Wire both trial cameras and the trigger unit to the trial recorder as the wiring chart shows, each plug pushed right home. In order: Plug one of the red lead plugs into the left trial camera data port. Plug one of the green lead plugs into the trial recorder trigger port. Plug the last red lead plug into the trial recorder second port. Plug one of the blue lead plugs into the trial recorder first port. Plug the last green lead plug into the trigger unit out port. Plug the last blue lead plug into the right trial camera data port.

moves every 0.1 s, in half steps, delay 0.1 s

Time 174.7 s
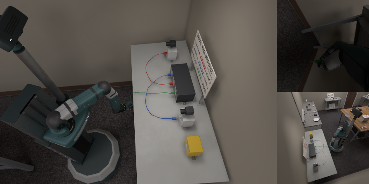C557 R459861441553584490520498598001t515534624i516558626m506544570e423727412

R497498500
R487484500500500503500t502513496i502487495m500500497
R470466500500500507500m500500497
R451438501500500513500m500500497
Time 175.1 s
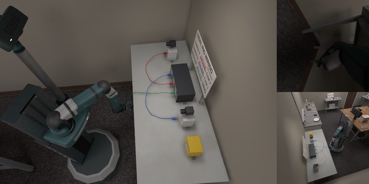C557 R457859441552585490520499598001t515534624i516558626m506544567e423726412

R437418499498500517500t502514496m500500497
R434400499496502518500m500501498
R439392495496502518500
R450384497496504518500
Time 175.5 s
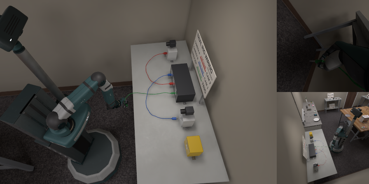C557 R444842440543590489521502598001t515535624i516558625m506545564e418707415

R461380494496506515500
R470378493496506515500
R476376491496508515500
R486374488496512515500
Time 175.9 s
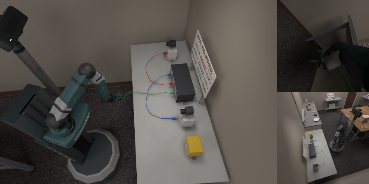C557 R436818439533593485524507597002t516535624i516558625m506545563e409681410

R492374483499518516500
R501376474502524516500
R508376467504530515500
R516378461506534515500
